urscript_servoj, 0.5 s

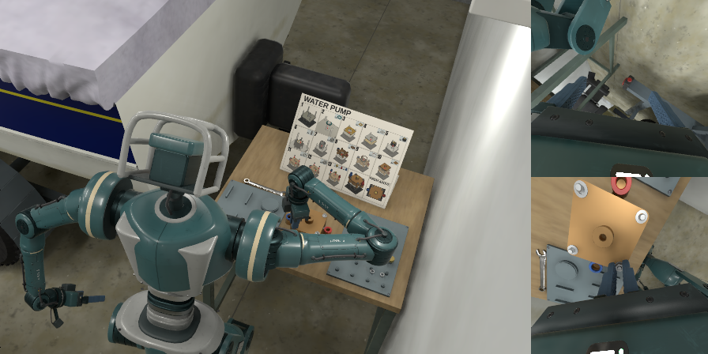R joints 72 69 -75 131 -96 93 123, 339 -258 926, 0 0 -100, -88 -48 0, 12. L joints 5 57 -119 63 -104 -66 -159, 83 390 557, 61 -46 -64, 18 87 -46, 110. Torso joints 381. Base. Camera -761 -391 2283, 67 15 -72, 27 -96 6
servoj([1.2566, 1.1991, -1.3049, 2.2844, -1.6780, 1.6195, 2.1421]) # right
rq_move(227) # right
servoj([0.0924, 0.9998, -2.0837, 1.1074, -1.8074, -1.1525, -2.7780]) # left
rq_move(0) # left
set_torso([0.381])
set_base([0.000, 0.000, 0.0000])

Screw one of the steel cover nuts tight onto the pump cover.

servoj([1.2305, 1.1943, -1.2841, 2.2850, -1.6885, 1.6269, 2.9093]) # right
rq_move(202) # right
servoj([0.0900, 0.9926, -2.0833, 1.0958, -1.8066, -1.1539, -2.7731]) # left
set_torso([0.383])
